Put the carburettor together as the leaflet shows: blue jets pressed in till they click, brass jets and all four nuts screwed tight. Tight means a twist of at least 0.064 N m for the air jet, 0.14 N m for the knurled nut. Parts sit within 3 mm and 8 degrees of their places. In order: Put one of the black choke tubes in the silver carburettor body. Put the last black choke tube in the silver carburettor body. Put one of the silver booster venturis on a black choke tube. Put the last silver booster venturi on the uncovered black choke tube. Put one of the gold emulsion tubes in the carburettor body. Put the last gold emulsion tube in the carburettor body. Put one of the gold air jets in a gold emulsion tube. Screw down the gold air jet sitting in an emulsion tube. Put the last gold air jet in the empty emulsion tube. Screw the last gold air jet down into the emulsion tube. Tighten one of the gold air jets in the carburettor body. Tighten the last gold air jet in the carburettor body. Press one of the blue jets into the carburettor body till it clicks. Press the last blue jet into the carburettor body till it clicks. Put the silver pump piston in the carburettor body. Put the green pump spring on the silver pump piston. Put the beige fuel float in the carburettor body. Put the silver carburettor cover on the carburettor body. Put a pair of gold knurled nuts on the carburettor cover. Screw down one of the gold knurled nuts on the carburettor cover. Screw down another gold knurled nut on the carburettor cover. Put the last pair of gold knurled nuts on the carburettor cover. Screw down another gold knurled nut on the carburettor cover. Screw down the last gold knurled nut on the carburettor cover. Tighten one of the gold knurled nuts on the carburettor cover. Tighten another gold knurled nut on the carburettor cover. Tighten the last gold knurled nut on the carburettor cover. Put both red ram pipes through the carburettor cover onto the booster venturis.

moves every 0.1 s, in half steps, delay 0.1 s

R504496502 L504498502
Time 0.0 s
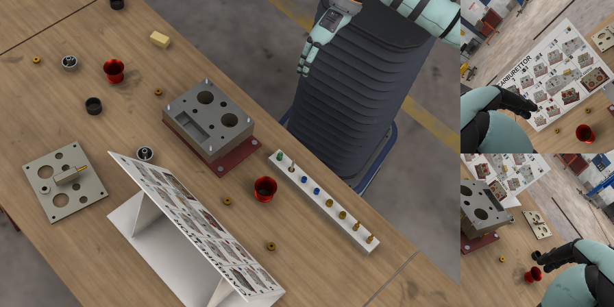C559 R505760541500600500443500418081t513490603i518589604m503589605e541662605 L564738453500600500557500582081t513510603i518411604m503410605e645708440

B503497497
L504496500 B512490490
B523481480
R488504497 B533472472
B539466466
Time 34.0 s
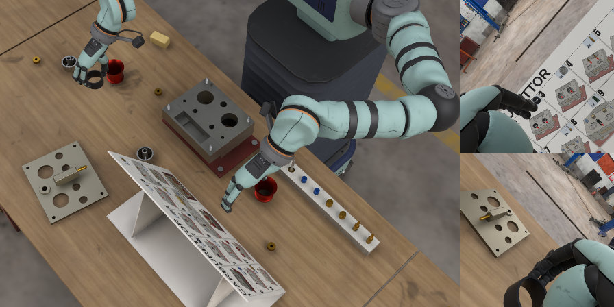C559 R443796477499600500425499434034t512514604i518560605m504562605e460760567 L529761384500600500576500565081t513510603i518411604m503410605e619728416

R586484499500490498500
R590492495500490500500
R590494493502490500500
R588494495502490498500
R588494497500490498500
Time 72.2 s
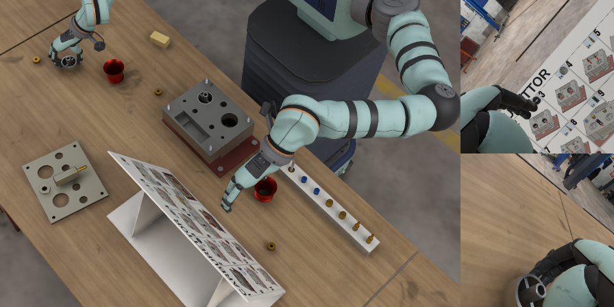C559 R414828513500600500402500482035t513513605i518562605m503561605e462768586 L529761384500600500576500565081t513510603i518411604m503410605e619728416

hold
R502484500
R502468500
R502440502
R502418504t501513498e491458507
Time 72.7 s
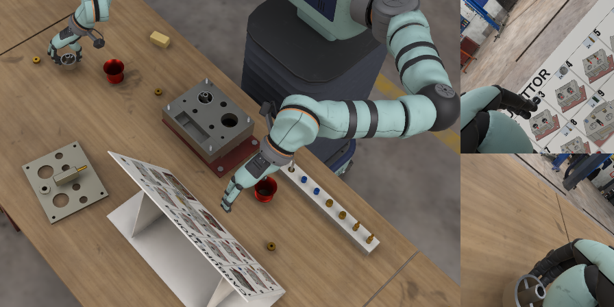C559 R414822513500600500402500482035t513513605i518561605m503560605e462765587 L529761384500600500576500565081t513510603i518411604m503410605e619728416

R502410504t501514497i499492498
R504408500t501516497i499490498m501495498
R512410495t501517496m501494498
R521414492t501517497i500489498
R539428484500492500500
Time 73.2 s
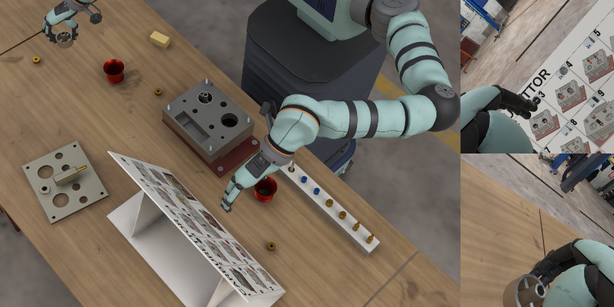C559 R416798512500600500402500482035t513514604i518561605m504561605e460753589 L529761384500600500576500565081t513510603i518411604m503410605e619728416

R554446474500482500500
R567466467500476500500
R578484460500474500500
R580494460500474498500
R576498460500474498500
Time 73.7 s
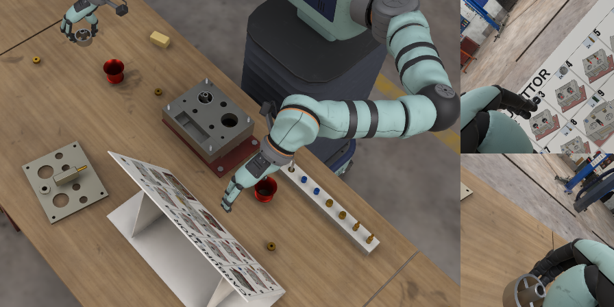C559 R434791502500600500408499461035t513514604i518561605m504560605e459751586 L529761384500600500576500565081t513510603i518411604m503410605e619728416

R575498462500474500500
R573496464500476500500
R575494464500476498500
R577494464500474498500
R577496464500474500500
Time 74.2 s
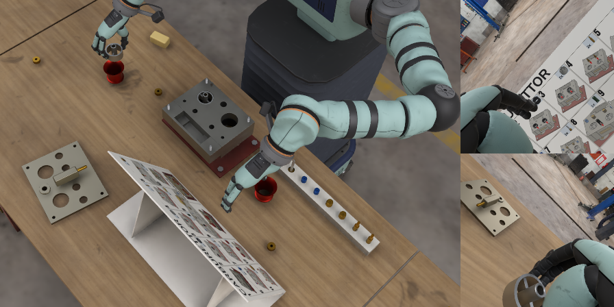C559 R454790491500600500420500440035t513514604i518561605m504560605e459753579 L529761384500600500576500565081t513510603i518411604m503410605e619728416

R576496462500476500500
R576496462500476498500
R576496462500474498500
R577496464500474500500
R579498466500476500500
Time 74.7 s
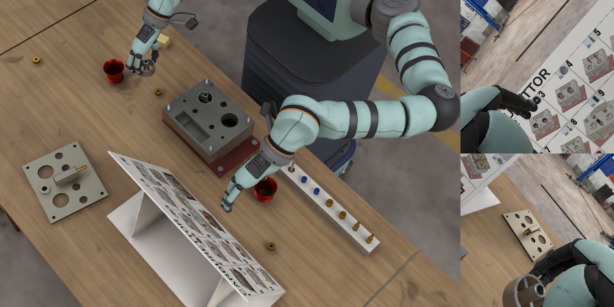C559 R475790480500600500436500423035t513514604i518561605m504560605e459755566 L529761384500600500576500565081t513510603i518411604m503410605e619728416

R579496466500476498500
R579494466500476498500
R581494467498474500500
R583494467498474500500
R581494464500476500500t502517497i499489497
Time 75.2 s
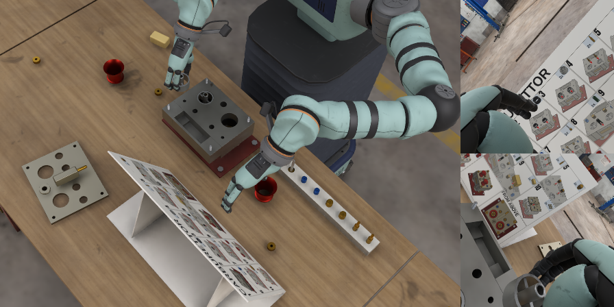C559 R497790470500600500456500410035t513514604i518561605m504560605e463756550 L529761384500600500576500565081t513510603i518411604m503410605e619728416

R578496460500476500500
R578498460500474498500
R576498462498474498500
R573504466498476498500
R565516471498478500500
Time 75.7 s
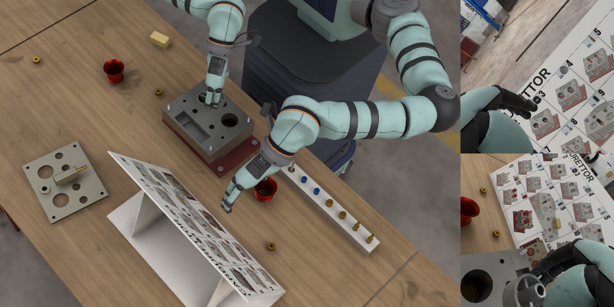C559 R518791458500600500478500402034t513514604i518561605m504560605e472758533 L530761384500600500576500565081t513510603i518411604m503410605e619728416

R542534482498486500500
R517548494
R502540502
R498524504
R498510504
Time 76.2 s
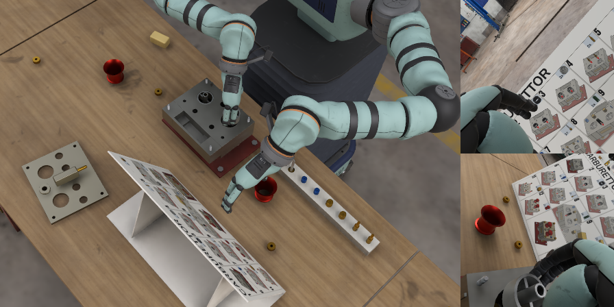C559 R524801455500600500484500401034t513514604i518561605m504560605e475766531 L529761384500600500576500565081t513510603i518411604m503410605e619728416

R500500504
hold
hold
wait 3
R498498504
hold
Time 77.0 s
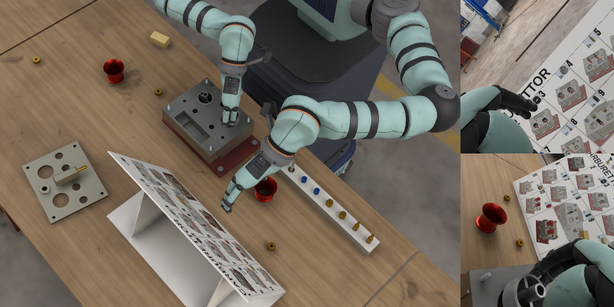C559 R524801455500600500484500401034t513514604i518561605m504560605e475766531 L530761384500600500576500565081t513510603i518411604m503410605e619728416

hold
R500496504
hold
R500498504500498500500
R499500506500496500500
R499502506500496500500
R498502504500496500500
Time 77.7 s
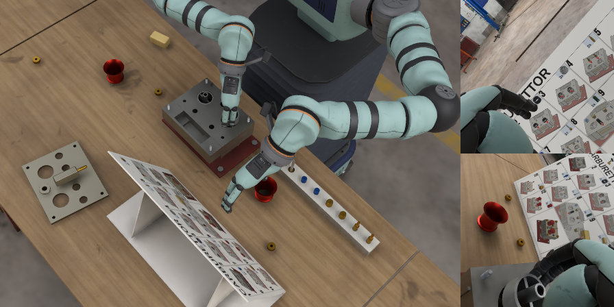C559 R523802456500600500486500401034t513514604i518561605m504560605e475767532 L530761384499600500576500565081t513510603i518411604m503410605e619728416

R498500504500496500500
hold
hold
hold
R500498502
hold
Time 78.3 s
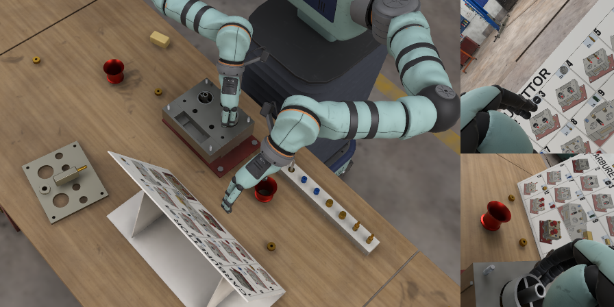C559 R523803456500600500488500401034t513514604i518561605m504560605e475768533 L530761384499600500576500565081t513510603i518411604m503410605e619728416

R500498504
R500498504
R500500504
hold
R500498502
R500498502
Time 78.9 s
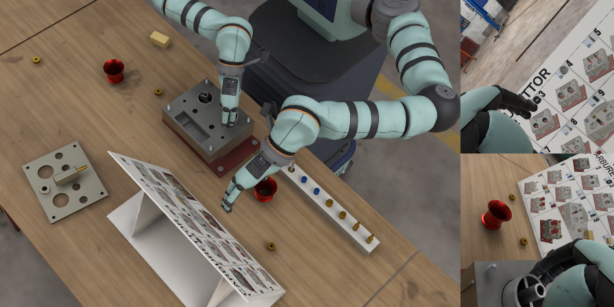C559 R523804456500600500488500401034t513514604i518561605m504560605e475768533 L530761384499600500576500565081t513510603i518411604m503410605e619728416

hold
R500498504
hold
R500498502
R500500502
hold
R500498504
R500498504
